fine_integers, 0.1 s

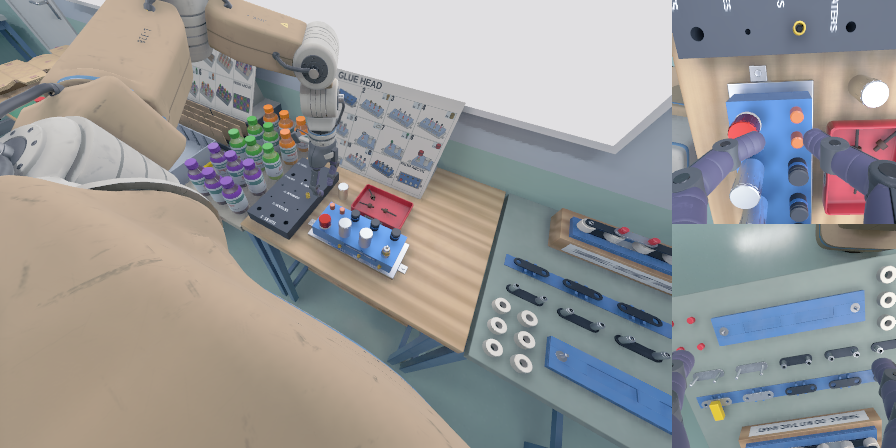R 452 -432 275, 0 0 -100, 0 100 0, 126, tips 0 -74 146, 0 74 147. L 368 382 112, 0 0 -100, 98 22 0, 27, tips 0 22 146, 0 -22 146. Base. Head 44 55. Camera 69 51 579, 41 40 -82, 70 -72 0
45176,-43196,27515,-4,-31390,-9,12610,0,-7440,14611,0,7364,14674,36837,38239,11193,-19595,-24553,91,2722,0,2220,14586,0,-2163,14632,0,0,0,7691,9615

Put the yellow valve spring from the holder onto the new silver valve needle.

45171,-43165,27523,-2,-31400,-4,12610,0,-7436,14613,0,7360,14675,36841,41995,11030,-19575,-24531,10,2705,0,2229,14585,0,-2173,14627,-3,0,0,7687,9613
